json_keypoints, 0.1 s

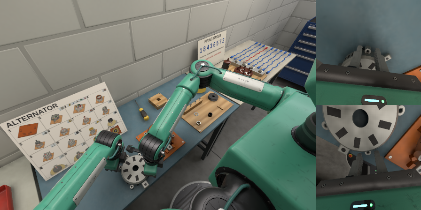R 330 237 29, 0 0 -100, 73 -68 0, 29. L 437 350 25, 0 0 -100, 73 -68 0, 29. Base. Camera 112 369 700, 57 -41 -71, -58 -82 1
{"right": {"points": [330.4, 236.4, 148.8, 312.3, 253.3, 28.9, 348.0, 220.3, 28.7]}, "left": {"points": [437.1, 349.5, 145.2, 454.6, 333.2, 25.0, 418.7, 366.7, 25.3]}, "base": [0.0, 0.0, 0.000]}

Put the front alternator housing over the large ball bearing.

{"right": {"points": [331.0, 235.4, 132.8, 312.5, 253.1, 13.1, 348.2, 220.1, 12.5]}, "left": {"points": [437.1, 349.9, 132.6, 454.7, 333.5, 12.5, 418.8, 367.0, 12.7]}, "base": [0.0, -0.1, 0.000]}
